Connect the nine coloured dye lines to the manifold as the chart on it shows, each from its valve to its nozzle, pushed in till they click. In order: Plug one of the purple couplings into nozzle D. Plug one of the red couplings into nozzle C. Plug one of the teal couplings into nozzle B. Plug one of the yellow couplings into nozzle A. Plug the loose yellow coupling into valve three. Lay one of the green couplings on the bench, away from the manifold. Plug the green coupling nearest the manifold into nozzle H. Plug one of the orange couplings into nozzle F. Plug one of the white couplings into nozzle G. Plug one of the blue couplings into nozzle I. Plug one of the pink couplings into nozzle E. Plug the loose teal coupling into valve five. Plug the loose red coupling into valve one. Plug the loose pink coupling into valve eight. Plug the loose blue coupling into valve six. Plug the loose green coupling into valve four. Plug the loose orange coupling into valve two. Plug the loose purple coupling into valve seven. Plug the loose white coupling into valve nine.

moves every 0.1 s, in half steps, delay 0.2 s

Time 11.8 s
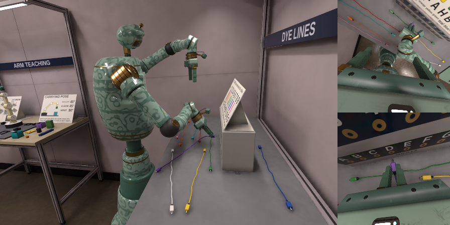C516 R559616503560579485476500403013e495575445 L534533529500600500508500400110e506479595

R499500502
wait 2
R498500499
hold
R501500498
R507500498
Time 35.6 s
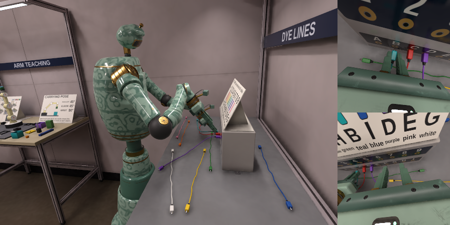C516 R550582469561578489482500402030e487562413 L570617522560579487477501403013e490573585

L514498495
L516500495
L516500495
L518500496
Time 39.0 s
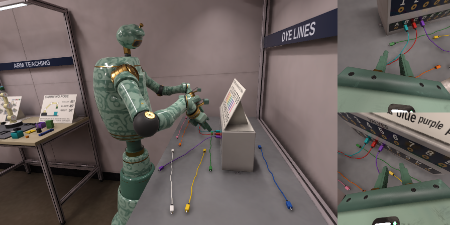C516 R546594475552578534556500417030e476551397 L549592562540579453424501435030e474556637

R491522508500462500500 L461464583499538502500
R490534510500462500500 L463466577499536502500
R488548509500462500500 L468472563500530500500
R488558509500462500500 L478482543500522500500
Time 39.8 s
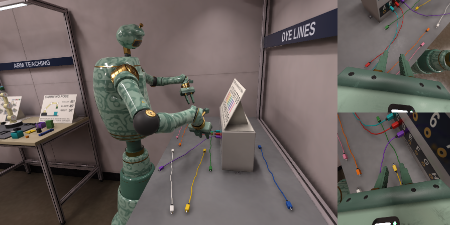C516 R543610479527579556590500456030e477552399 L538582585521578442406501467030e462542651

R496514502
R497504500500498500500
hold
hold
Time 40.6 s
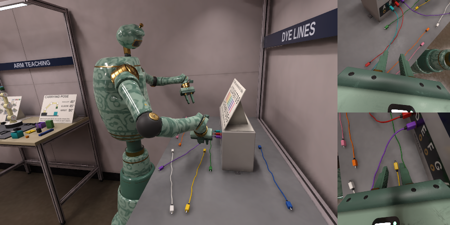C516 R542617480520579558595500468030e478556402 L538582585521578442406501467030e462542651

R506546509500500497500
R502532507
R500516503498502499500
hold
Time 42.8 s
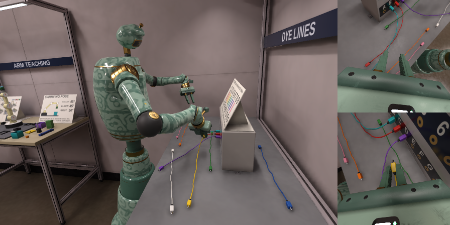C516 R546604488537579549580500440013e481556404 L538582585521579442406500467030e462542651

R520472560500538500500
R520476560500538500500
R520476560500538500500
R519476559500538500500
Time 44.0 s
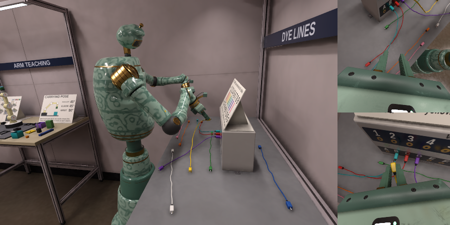C516 R557597524561579509515500401013e497576458 L538582585521579442406500467030e462542651

R529568544500536500500e502490584
R541564528500534500500e508480576
R544546508501526498500e512476551
R536528495503516500500e512482527
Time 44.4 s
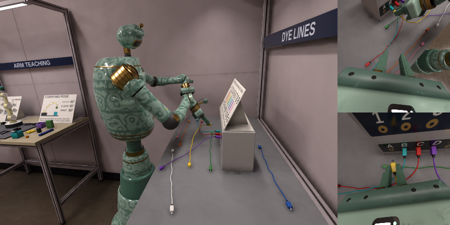C516 R564612535561579490484499401013e498574476 L538582585521579442406500466030e462542651

R522512491502508501500e508490509
Re504496501
hold
hold
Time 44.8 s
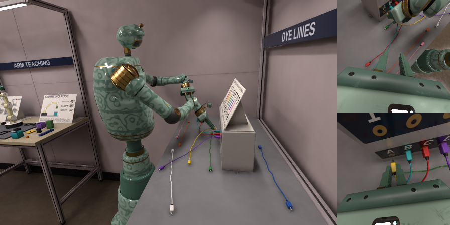C516 R569616534559579486477500403013e499571480 L538582585521579442406500467030e462542651

R501502498
R507502498
R510502497
R510500497
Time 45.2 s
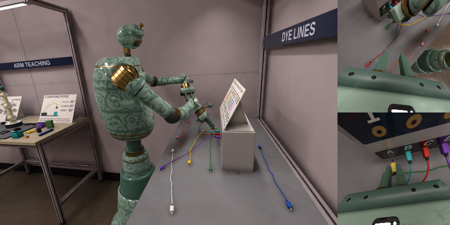C516 R570616534559579486477500403013e500570480 L538582585521578442406500467030e462542651

R510500497
R510500497
R510500497
R510500497
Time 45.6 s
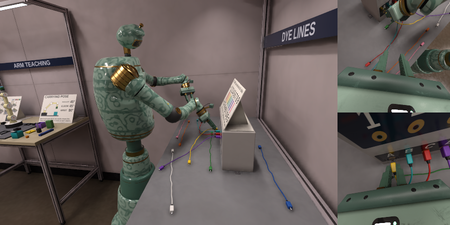C516 R572617533559579486477500403013e501569480 L538582585521578442406500467030e462542651

R511498496
R514500495
R516500495
R516500495
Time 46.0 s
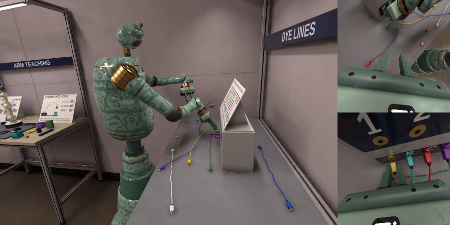C516 R573617533559580486477500403013e501568480 L538582585521578442406501467030e462542651

R519500494
R519500494
R501500498500500500500
R501500498500500497500
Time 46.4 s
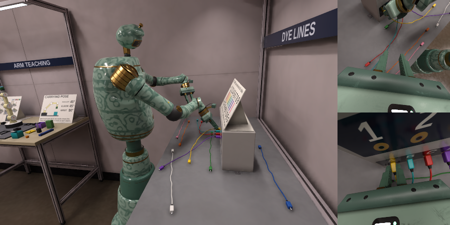C516 R575616533558580486477500403013e502567481 L538582585521578442406501467030e462542651

hold
hold
hold
hold
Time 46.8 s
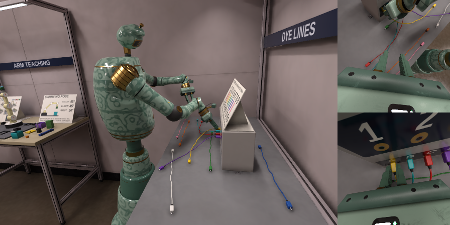C516 R575616533559580486477500403013e502568481 L538582585521578442406501467030e462542651

R500500500500500500500
hold
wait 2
R500500500500500500517
hold
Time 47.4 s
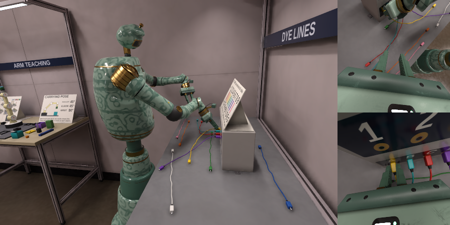C516 R575616533559580486477500403014e502568481 L538582585521578442406500467030e462542651

hold
R493484500500500497500
R480464500501498496500
R470446487501492498500
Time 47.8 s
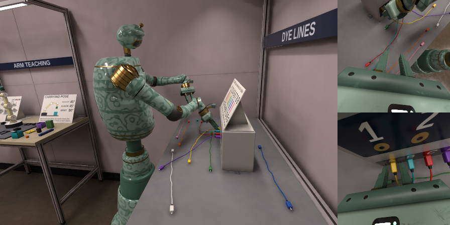C516 R574615533559579485477500403030e502568480 L538582585521578442406500467030e462542651

R468434466500482500500
R471432446500472500500e495522414
R475436434498466499500e498512399
R475440429498464499500
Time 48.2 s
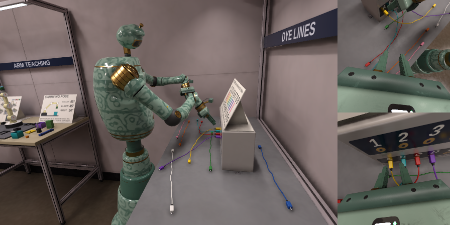C516 R567601525561579496492501400030e499573469 L538582585521578442406500467030e462542651

R475442429498464499500
R475442429500464500500
R475440429500464500500
R477442430499464502500
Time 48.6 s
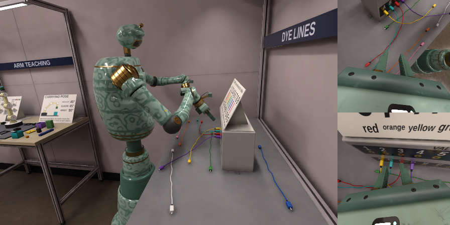C516 R563591512562578510515500401030e498573447 L538582585521578442406500467030e462542651

R477442430497462500500
R475442429498462499500
R473440430500464500500
R473442430500464500500
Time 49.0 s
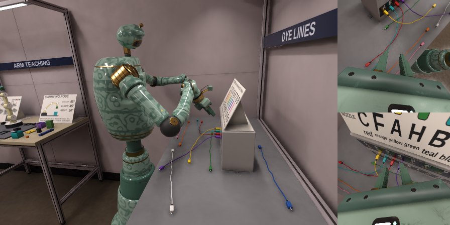C516 R558578498557578525540499408030e495566427 L538582585521578442406500467030e462542651

R474442431500464500500
R473442430500462500500
R473440430500462500500
R477448438500468500500
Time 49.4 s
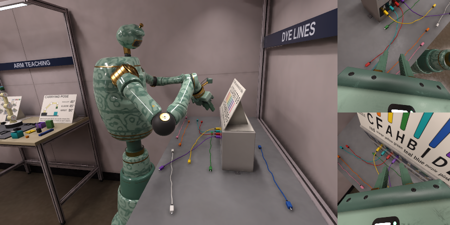C516 R552565481548578540565499424030e489555408 L538582585521578442406500467030e462542651

R483458452500476500500
R489474472500484500500
R496488489
hold
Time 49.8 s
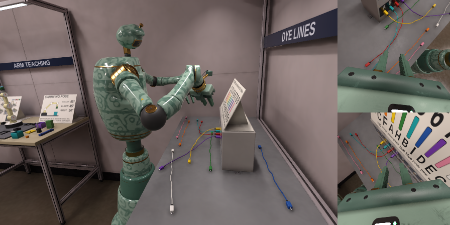C516 R549558473542578547576499435030e482545398 L538582585521578442406500467030e462542651

hold
R498500499
B500498499
B499494497
B497488494
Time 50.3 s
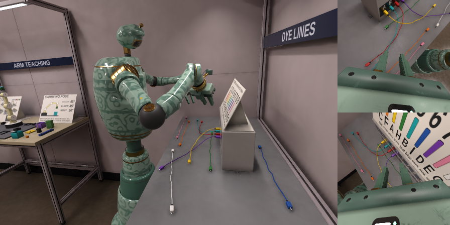C516 R548557473541578547576499435030e482545398 L538582585521578442406500467030e462542651

B496481490
B495475487
B494469484
B492464481
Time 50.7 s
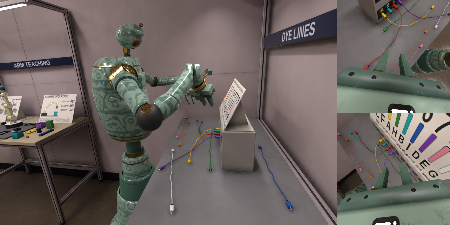C516 R546557462542578546574499433030e478545389 L539582574520578441405500469030e465542642

B491459479
B490456477
B489453475
B489449473
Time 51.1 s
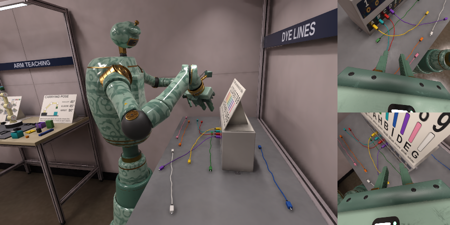C516 R540557439545578543570499429030e467545370 L539582551516578440403500475030e470542624

B489448473
B488448473
B488448473
B489449473
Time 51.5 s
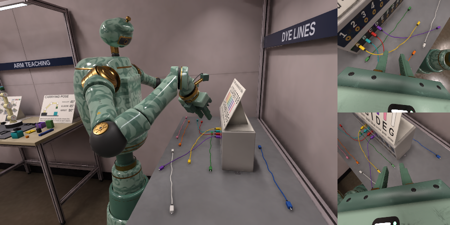C516 R532557412548578540565499424030e452545346 L539582525512579439402500482030e474542598

B489450474
B489452475
B490456477
B491460479
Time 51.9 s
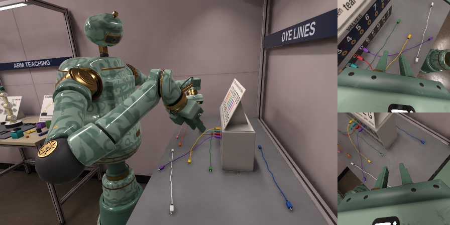C516 R518558380551578536558499419030e435545324 L535582491506579438400500490030e477542574

B493465482
B494470485
B495476488
B496482490
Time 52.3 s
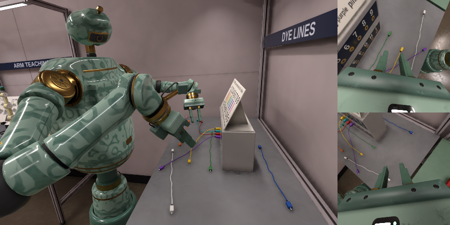C516 R509557362553578533554499416030e422545308 L531582472503579438400501495030e478542556

B497488493
hold
hold
hold
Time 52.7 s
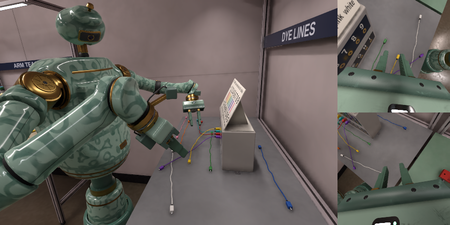C516 R504557353554578532552499415030e417545303 L529582463502579438400501498030e477542550

hold
hold
L490524497500504500500
L482552497500506500500
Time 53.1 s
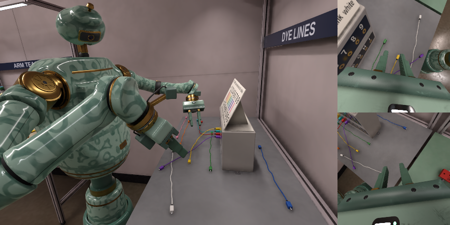C516 R504557353554578532552499415030e417545303 L529582463502579438400501498030e477542550

L475578496500510500500
L471592496500512500500
L466600492500512500500
L465598494502512501500
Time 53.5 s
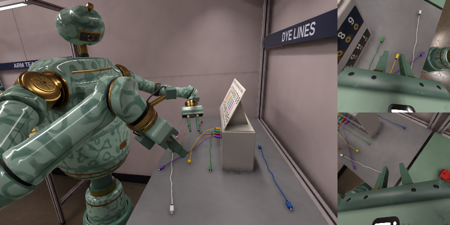C516 R504557354554578532552499415030e417545303 L525594463498578438400500503030e475548548

L472580497503510500500
L481558498501508498500
L488530499
hold
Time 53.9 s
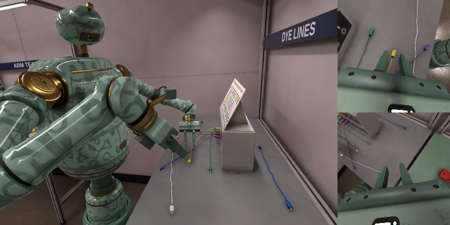C516 R504557354554578532552499415030e417545303 L519614461493579439401500512030e472556545

hold
hold
hold
hold
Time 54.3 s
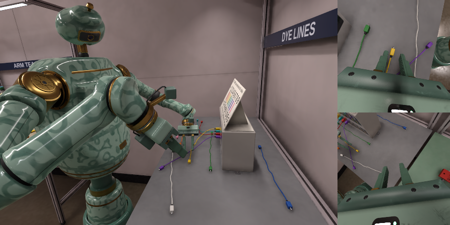C516 R504557353554578532552499415030e417545303 L518615461493579439401500512030e472556545

L501498498
hold
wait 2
L498514496500502500500
L497530490500504500500
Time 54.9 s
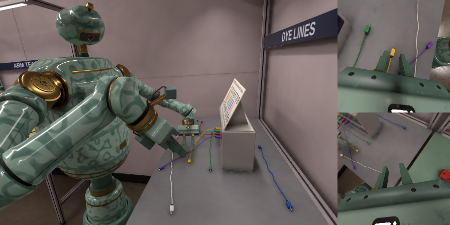C516 R504557353554578532552499415030e417545303 L518615461493579439401500512030e472556545

L496546485500506500500
L496552482500506500500
L496546485500504500500
L497530490500502500500
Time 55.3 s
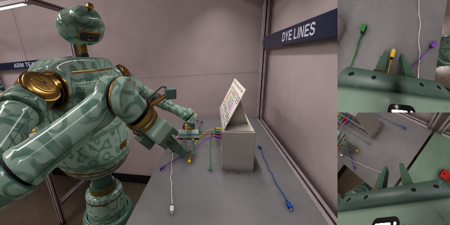C516 R504557353554578532552499415030e417545303 L518624458490579439401500516030e473561540

L498514496
hold
hold
L500500500500500500470
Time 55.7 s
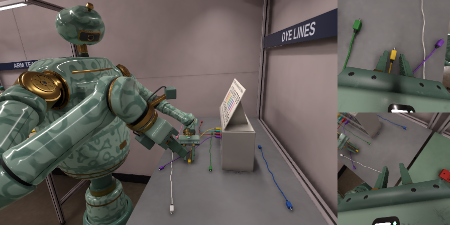C516 R504557353554578532552499415030e417545303 L517628457490579439401500517030e473564538

hold
hold
L499500502
L500496503
L503476512500494500500
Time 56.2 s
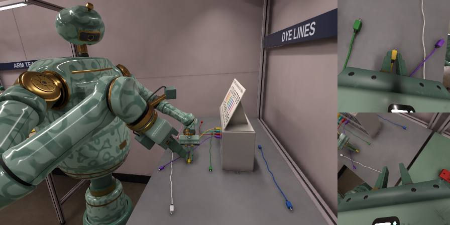C516 R504557353554578532552499415030e417545303 L517628457489579439401500517013e473564538

L509452522500486500500
L520444537500474500500
L530448547500466500500
L535458551500462500500
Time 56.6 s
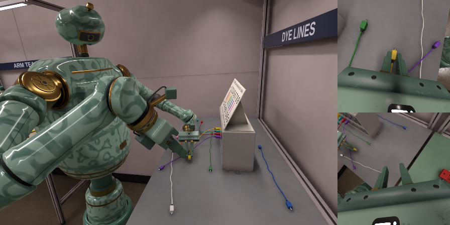C516 R504557353554578532552499415030e417545303 L520620461496579439400500507013e471558544

L537464550500462500500
L537466550500462500500
L538466553500462500500
L539466554498462499500
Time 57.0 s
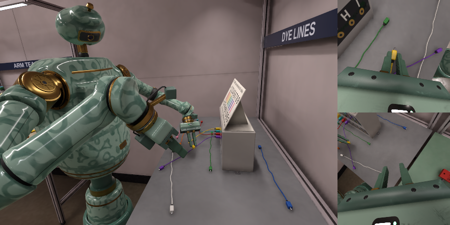C516 R504557353554578532552499415030e417545303 L527612472512579440402500479013e468551552

L538466553498462499500
L536468552500462500500
L537466555501462498500
L537466555501462498500
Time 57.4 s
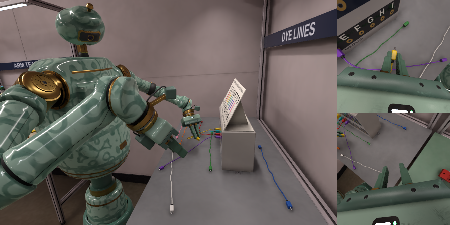C516 R504557354554578532552499415030e417545303 L535605483529579445412499453013e465543557

L537466555500462500500
L537466555500462500500
L537466555501462498500
L537466555501462498500
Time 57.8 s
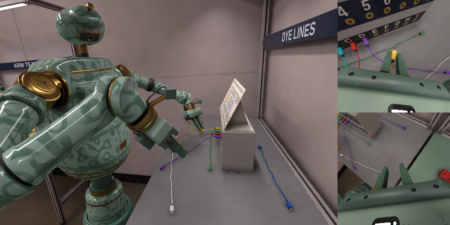C516 R504557354554578532552499415030e417545303 L543598495543579456428500430013e463536561

L535466556500462500500
L534466558500460500500
L537470555500462500500
L548486543501462498500
